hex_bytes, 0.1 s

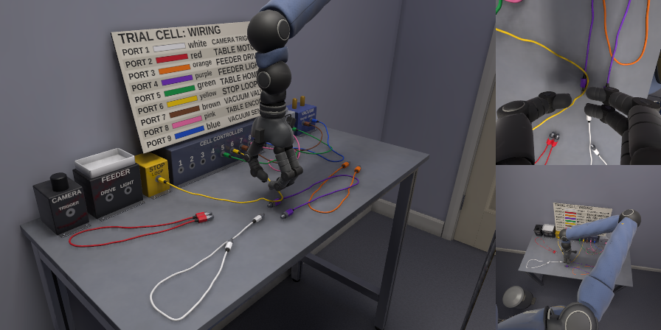R 57 442 866, 0 100 1, 71 1 -71, 20, tips 0 -22 159, 15 21 160, -15 21 160. Camera 505, 0 41 91, 100 0 0

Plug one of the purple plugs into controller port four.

7F381281F8057FB7DCDD6800800800800800800800800800
